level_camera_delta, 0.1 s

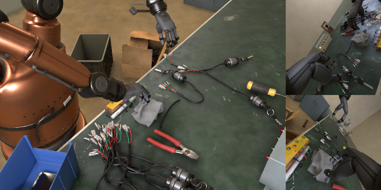R -53 680 679, 16 98 11, 81 -20 55, 25, tips 13 21 104, 17 58 105, 4 58 105, -10 58 102. L 56 609 915, 4 100 -7, -54 8 84, 24, tips 12 -21 104, 17 -58 105, 3 -57 105, -11 -58 103. Camera 755, -3 69 72, 100 5 0

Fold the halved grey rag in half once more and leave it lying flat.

R491504494505504494501t500499500i500500500m500500500r500499500 L500500500500500500501t500500500i500500500m500500500r500500500
